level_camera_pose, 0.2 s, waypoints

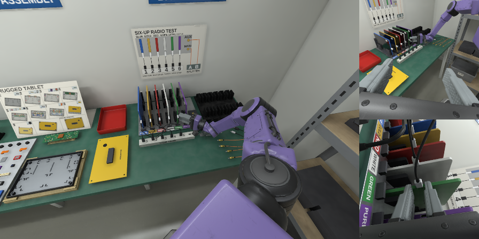R 9 641 620, -89 -2 46, 1 -100 -1, 23. L -384 347 21, 62 29 73, 72 18 -67, 94. Base. Head -42 47. Camera 1534, 0 73 68, 100 0 0
R502660405411498546501400499023 L404587255562529573572518433094 B500500500 E500500

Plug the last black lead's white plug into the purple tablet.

R511660401411500546499400499023
